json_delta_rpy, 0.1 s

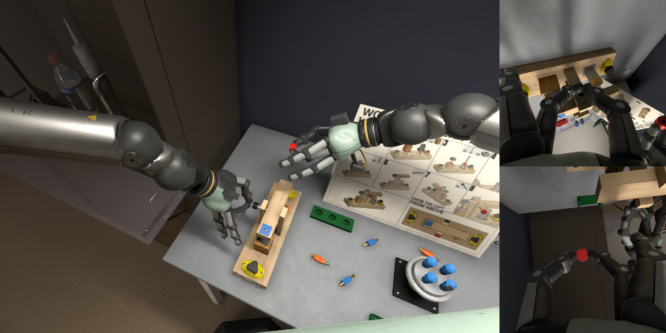R 520 -161 224, 33 76 -56, -90 44 6, 15, tips 0 -18 144, 23 77 145, 0 15 146, -23 82 144. L 436 -27 124, 13 -55 -82, 79 -45 43, 0, tips 0 8 145, 23 -95 136, 0 -6 147, -23 -94 136. Base. Camera 130 -8 663, 61 -5 -79, -9 -100 0

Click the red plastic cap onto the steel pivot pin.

{"right": {"position": {"x": -17.3, "y": -1.3, "z": -4.9}, "rotation": {"roll": 6.4, "pitch": 7.0, "yaw": -2.2}, "grip": 0.00}, "left": {"index": {"index_x": 0.0, "index_y": -1.6, "index_z": -1.5}}}
